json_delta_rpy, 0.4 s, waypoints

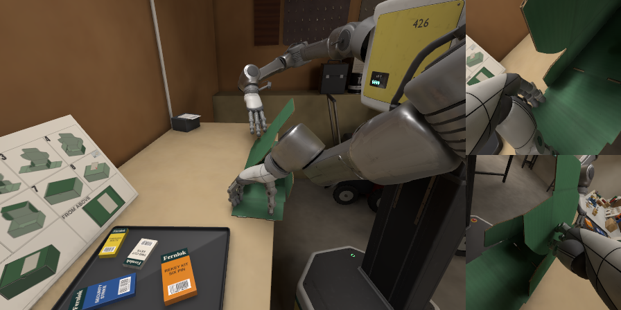R 389 -365 947, 0 -1 -100, 12 99 -1, 38, tips 31 105 101, 29 157 100, 5 162 115, -19 156 105. L 506 32 868, 1 -1 -100, -76 65 -2, 84, tips 10 -1 134, 25 -101 136, 6 -101 136, -11 -101 132. Camera 636 527 1263, -14 -89 -43, -98 17 -4

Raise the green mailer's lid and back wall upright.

{"right": {"position": {"x": 6.1, "y": 2.4, "z": -7.7}, "rotation": {"roll": -8.4, "pitch": 1.0, "yaw": -1.7}, "thumb": {"thumb_x": 0.4, "thumb_y": 0.1, "thumb_z": -0.7}, "index": {"index_x": 0.7, "index_y": -3.7, "index_z": 6.0}, "middle": {"middle_x": 0.0, "middle_y": 3.8, "middle_z": -4.0}}, "left": {"position": {"x": -0.3, "y": 0.4, "z": -11.6}, "rotation": {"roll": -0.3, "pitch": 0.4, "yaw": 0.4}, "grip": 0.67, "thumb": {"thumb_x": 1.0, "thumb_y": -8.5, "thumb_z": 1.1}, "index": {"index_x": 0.0, "index_y": -0.2, "index_z": 0.0}, "middle": {"middle_x": -0.1, "middle_y": -4.1, "middle_z": 1.3}, "ring": {"ring_x": 0.0, "ring_y": -0.2, "ring_z": 0.0}}}
